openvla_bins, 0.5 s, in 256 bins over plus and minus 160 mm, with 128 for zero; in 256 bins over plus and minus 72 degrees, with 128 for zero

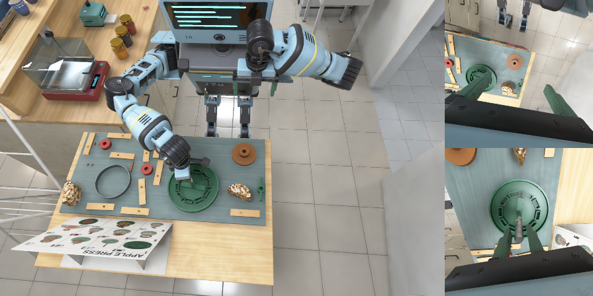R -132 98 936, 4 45 89, 11 89 -45, 30. L 106 -189 827, 4 45 89, 100 5 -7, 110. Base. Camera 1051, -4 -45 -89

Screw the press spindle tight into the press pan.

128 128 128 124 86 45 59 128 128 128 128 128 128 255 128 128 128
